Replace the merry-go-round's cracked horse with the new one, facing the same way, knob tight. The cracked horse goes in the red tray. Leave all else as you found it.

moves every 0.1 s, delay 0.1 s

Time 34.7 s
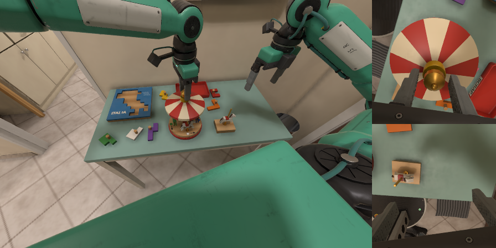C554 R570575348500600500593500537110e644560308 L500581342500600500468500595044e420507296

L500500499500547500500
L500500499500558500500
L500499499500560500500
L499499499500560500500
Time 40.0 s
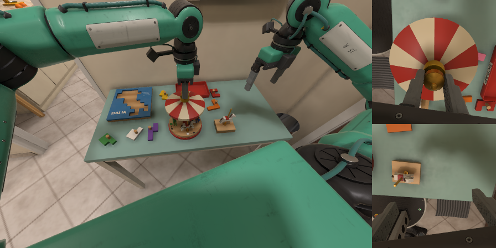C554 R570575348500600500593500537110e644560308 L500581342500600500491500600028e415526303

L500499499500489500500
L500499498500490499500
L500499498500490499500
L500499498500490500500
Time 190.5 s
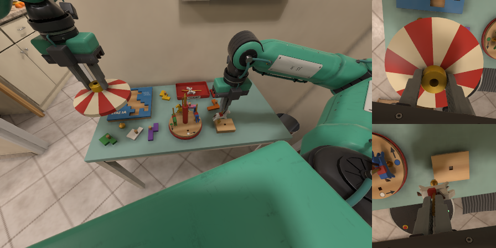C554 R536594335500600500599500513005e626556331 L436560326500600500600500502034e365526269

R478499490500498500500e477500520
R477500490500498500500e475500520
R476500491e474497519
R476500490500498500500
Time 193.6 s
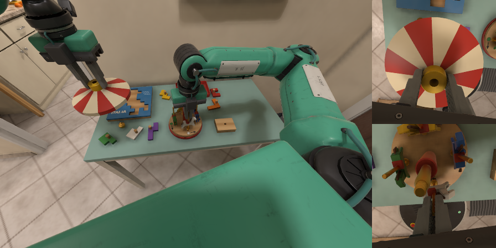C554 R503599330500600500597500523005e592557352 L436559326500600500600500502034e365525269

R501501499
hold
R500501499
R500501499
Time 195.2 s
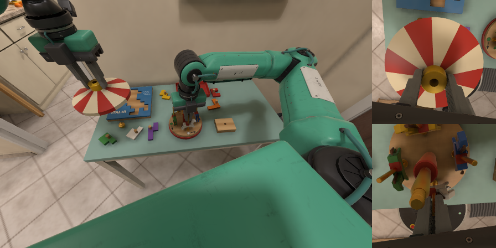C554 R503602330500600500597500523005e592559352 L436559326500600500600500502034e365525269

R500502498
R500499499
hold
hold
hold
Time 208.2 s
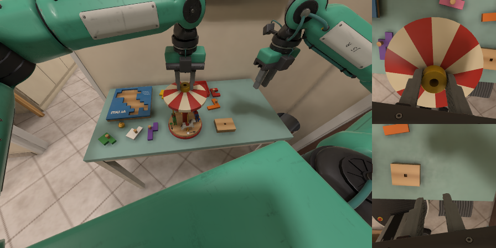C554 R570576348500600500595500532027e645555305 L500574342499600501600501503034e416524303

hold
L500500498
L500500498
L500500498
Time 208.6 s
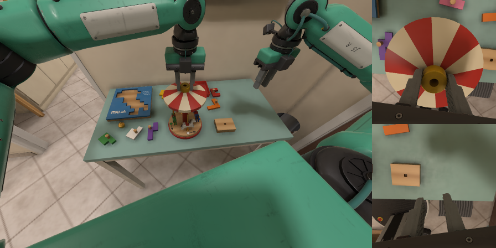C554 R570576348500600500595500532027e645555305 L500574342499600501600501503034e416525303

L500500498
hold
L500500498
L501500498
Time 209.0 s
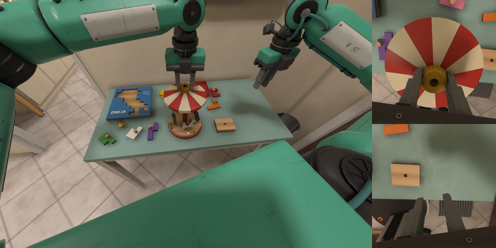C554 R570576348500600500595500532027e645555305 L500575342499600501600501503034e416525303

L501500498
L500500498
L500500498
L500500498
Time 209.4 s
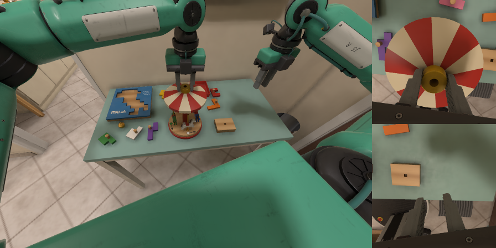C554 R570576348500600500595500532027e645555305 L500575342499600501600501503034e416525303

L500500498
L500500498
L500500498
L500500498
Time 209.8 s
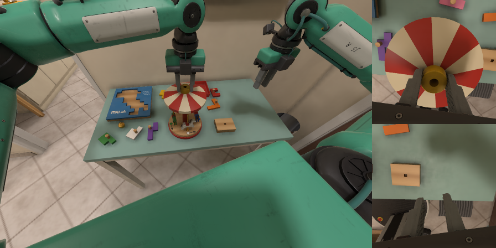C554 R570576348500600500595500532027e645555306 L500576342499600501600501503034e416525303

L500500498
L500501498
hold
hold
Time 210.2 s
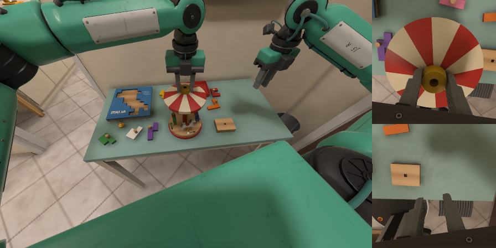C554 R570576348500600500595500532027e645555306 L500576342499600501600501503034e415526304

hold
L500500498
L500501498
hold
hold
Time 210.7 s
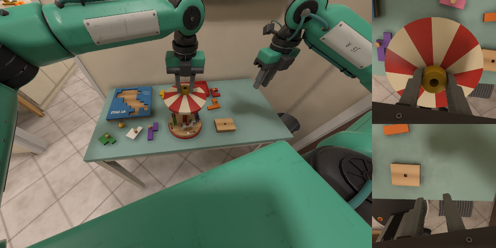C554 R570576348500600500595500532027e645555305 L500577342499600501600501503034e415526304

L501500498
hold
L500501499
hold
L500500498
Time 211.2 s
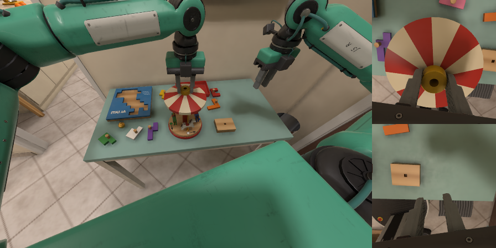C554 R570576348500600500595500532027e645555306 L500577342499600501600501503034e415526304

L500500498500500499500
hold
L500500498
L500500498
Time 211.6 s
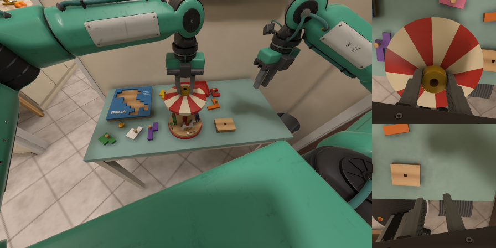C554 R570576348500600500595500532027e645555305 L500578342499600501600501503034e415527304

hold
L500500499
L500501499
hold
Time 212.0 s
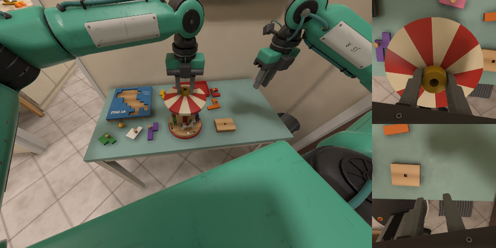C554 R570576348500600500595500532027e645555306 L500578342500600500600500503034e415527304

hold
L500500498
hold
L500500498
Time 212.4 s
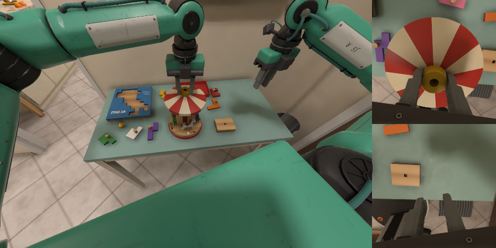C554 R570576348500600500595500532027e645555305 L500579342500600500600500503034e415527304

L500500499
L500500499
L500500498
L500500498
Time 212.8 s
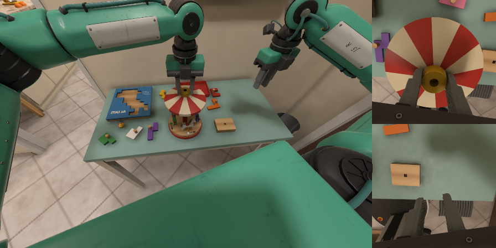C554 R570576348500600500595500532027e645555305 L500579342500600500600500503034e415528304

L500500498
L500500499
L500500499
L500500498
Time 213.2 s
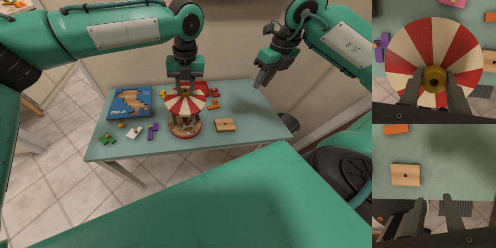C554 R570576348500600500595500532027e645555305 L500580342500600500600500503034e415528304

L500500498
L500500498
L500501498
hold
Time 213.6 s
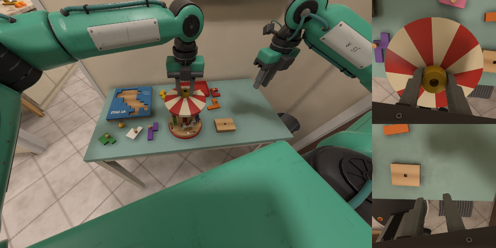C554 R570576348500600500595500532027e645555305 L500580342499600501600500503034e415528304

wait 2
L500500498
L500501499
hold
L500500498
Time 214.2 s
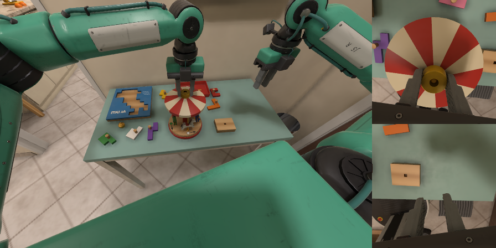C554 R570576348500600500595500532027e645555305 L500581342500600500600500503034e415529304

hold
L500500498
L500500498
L500501498
hold
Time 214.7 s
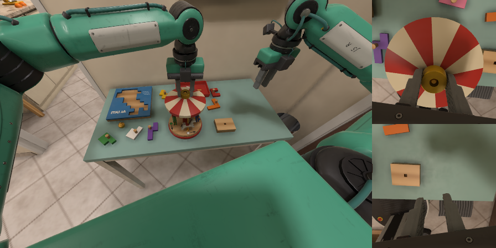C554 R570576348500600500595500532027e645555305 L500582342500600501600500503034e415529304

hold
L500500498
hold
L500500498
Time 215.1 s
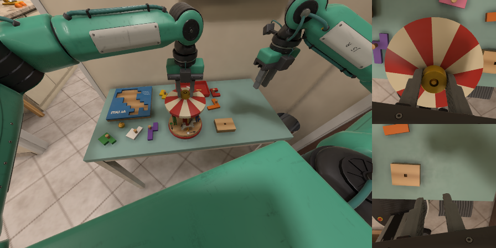C554 R570576348500600500595500532027e645555305 L500582342500600501600500503034e415529304

L500500498
L500501498
hold
hold
L500500498
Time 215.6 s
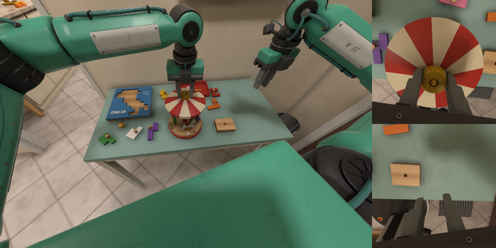C554 R570576348500600500595500532027e645555305 L500583342500600500600500503034e415529305

hold
L500500498
L500500499
hold
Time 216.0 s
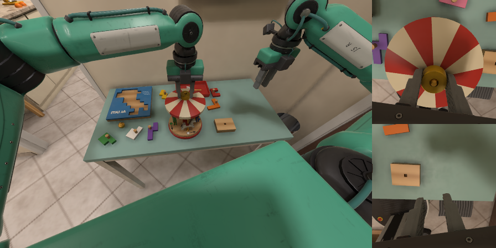C554 R570576348500600500595500532027e645555305 L500583342500600500600500503034e415530305

L500500498
L500500498
L500500498
L500500498
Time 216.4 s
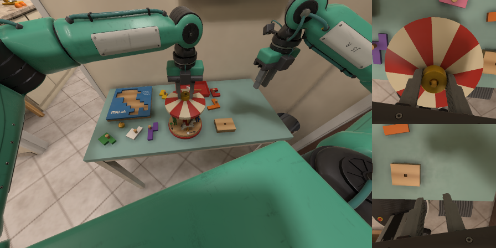C554 R570576348500600500595500532027e645555305 L500584342500600500600500503034e415530305

L500500498
L500500499
L500500499
L500500498
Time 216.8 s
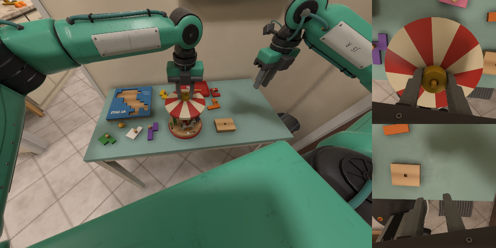C554 R570576348500600500595500532027e645555305 L500584342500600500600500503034e415530305

L500500498
hold
L500500498
L500500498
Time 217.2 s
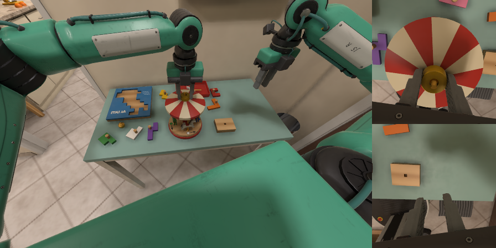C554 R570576348500600500595500532027e645555305 L500585342500600500600500503034e415531305

L500500499
L500500499
hold
L500501498
hold
L500501499
hold
L500501499
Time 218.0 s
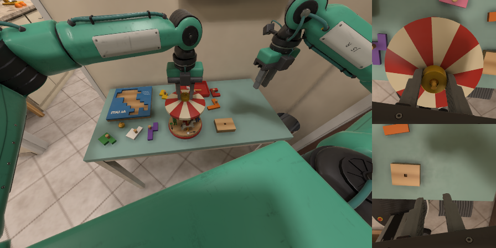C554 R570576348500600500595500532027e645555306 L500585342500600500600500503034e414531305

L499501499
hold
L500501499
hold
L499501499
L500501500
L501501499
L501501498
L500501498
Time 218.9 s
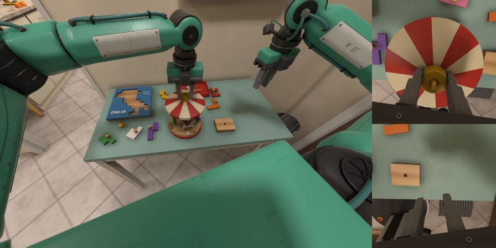C554 R570576348500600500595500532027e645555306 L500585342500600500600500503034e415531305

hold
L500500497
hold
L499501497
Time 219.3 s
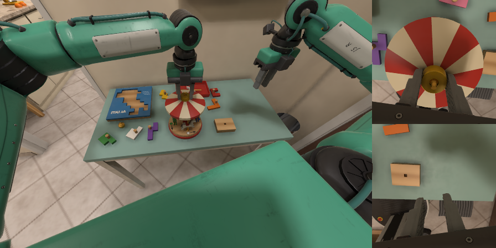C554 R570576348500600500595500532027e645555305 L500585342500600501600500503034e414531305

L498501499
hold
L498501500
hold
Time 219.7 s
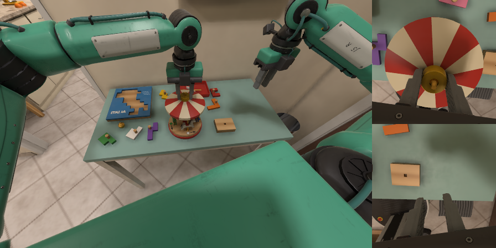C554 R570576348500600500595500532027e645555306 L500585342500600500600500502034e414531305

L498500500
L498501501
L500501501
hold
L501501500
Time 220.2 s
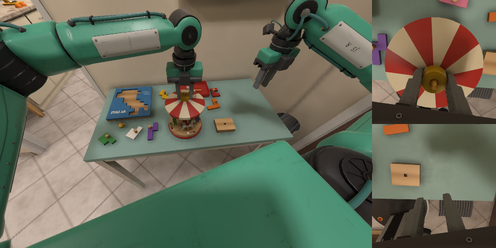C554 R570576348500600500595500532027e645555306 L500585343500600500600500502034e415531305

L502501500
hold
L502501499
L502501498
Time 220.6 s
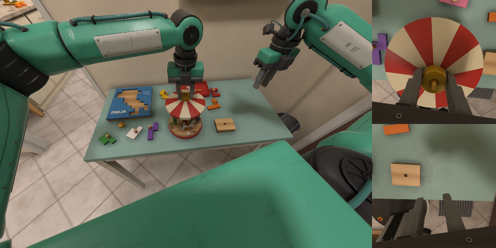C554 R570576348500600500595500532027e645555306 L500585343499600500600501503034e415531305

L502501497
hold
L501500496
L501500495
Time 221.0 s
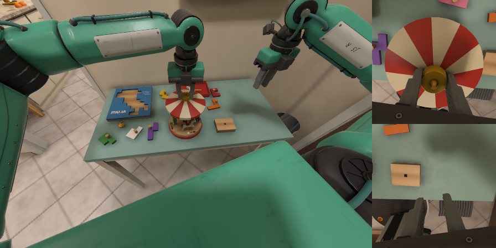C554 R570576348500600500595500532027e645555305 L500585342499600501600501503034e415531305

L500501495
L500501496
L499501497
L498501498
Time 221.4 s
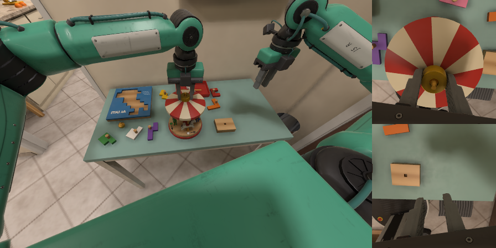C554 R570576348500600500595500532027e645555305 L500585341500600501600500503034e414531305

hold
L497500499
L497501499
L496501499
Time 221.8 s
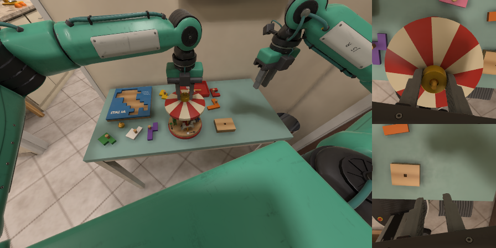C554 R570576348500600500595500532027e645555306 L499585342500600501600500502034e413531305

L496501499
L497501500
L498501500
hold
